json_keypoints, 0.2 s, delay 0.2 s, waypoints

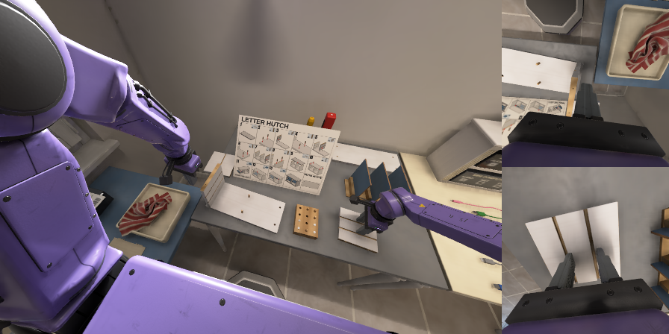R 449 -354 27, 0 0 -100, 99 -15 0, 42. L 387 295 208, 1 0 -100, 11 99 0, 0. Base. Head 14 52. Camera 122 19 698, 60 15 -79, 24 -97 0
{"right": {"points": [448.9, -354.1, 146.9, 418.2, -349.6, 26.9, 479.6, -358.7, 26.9]}, "left": {"points": [385.8, 294.5, 328.3, 387.9, 304.9, 208.4, 385.7, 285.0, 208.3]}, "base": [0.0, 0.0, 0.000], "head": [0.246, 0.908]}

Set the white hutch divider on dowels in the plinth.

{"right": {"points": [424.6, -380.2, 146.9, 393.9, -376.4, 26.9, 455.5, -385.4, 27.0]}, "left": {"points": [387.1, 295.3, 327.9, 389.2, 305.1, 207.9, 387.1, 285.2, 207.9]}, "base": [-0.5, 0.0, 0.001]}
